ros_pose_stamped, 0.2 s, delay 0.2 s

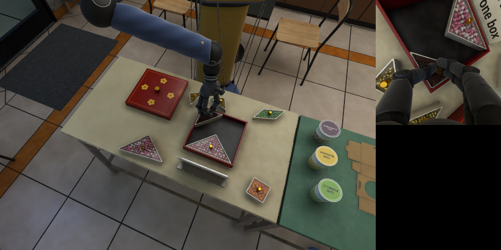R 633 -114 872, 45 1 -89, 55 -79 27, 6, tips 0 -14 175, 15 5 175, -15 24 179. Base. Camera 1228 -213 1817, -48 -1 -88, -1 100 0
pose: {position: {x: 0.6334, y: -0.1139, z: 0.8720}, orientation: {x: 0.920, y: 0.317, z: 0.219, w: 0.069}}
gripper: {position: 0.0058}
thumb: {thumb_x: 0.0000, thumb_y: -0.0139, thumb_z: 0.1748}
index: {index_x: 0.0152, index_y: 0.0051, index_z: 0.1748}
middle: {middle_x: -0.0152, middle_y: 0.0237, middle_z: 0.1787}
base: {forward: 0.0000, left: 0.0000, turn_left: 0.000}

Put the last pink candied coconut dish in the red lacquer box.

pose: {position: {x: 0.6415, y: -0.1273, z: 0.9103}, orientation: {x: 0.928, y: 0.293, z: 0.219, w: 0.073}}
gripper: {position: 0.0283}
thumb: {thumb_x: 0.0000, thumb_y: -0.0256, thumb_z: 0.1759}
index: {index_x: 0.0152, index_y: 0.0238, index_z: 0.1776}
middle: {middle_x: -0.0152, middle_y: 0.0254, middle_z: 0.1781}
base: {forward: 0.0000, left: -0.0001, turn_left: 0.000}
